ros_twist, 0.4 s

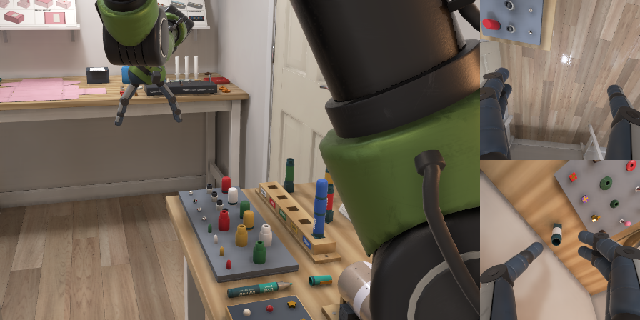R 444 -584 141, 0 0 -100, 56 83 0, 47, tips 0 -32 145, 12 32 147, -12 32 147. L 253 740 199, 0 0 -100, -100 0 0, 126, tips 0 75 145, 12 -74 147, -12 -74 147. Base. Camera 19 -480 519, 35 88 -33, 93 -36 2

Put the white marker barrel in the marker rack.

right_twist: {linear: {x: 0.018, y: -0.022, z: -0.051}, angular: {x: 0.00, y: 0.00, z: -0.51}}
right_gripper: {position: 0.044}
right_thumb: {thumb_x: 0.000, thumb_y: 0.012, thumb_z: -0.002}
right_index: {index_x: 0.000, index_y: -0.005, index_z: 0.001}
right_middle: {middle_x: 0.000, middle_y: -0.007, middle_z: 0.000}
left_twist: {linear: {x: 0.000, y: 0.000, z: 0.000}, angular: {x: 0.00, y: 0.00, z: 0.00}}
left_gripper: {position: 0.126}
left_thumb: {thumb_x: 0.000, thumb_y: 0.000, thumb_z: 0.000}
left_index: {index_x: 0.000, index_y: 0.000, index_z: 0.000}
left_middle: {middle_x: 0.000, middle_y: 0.000, middle_z: 0.000}
cmd_vel: {linear: {x: 0.000, y: 0.000}, angular: {z: 0.000}}
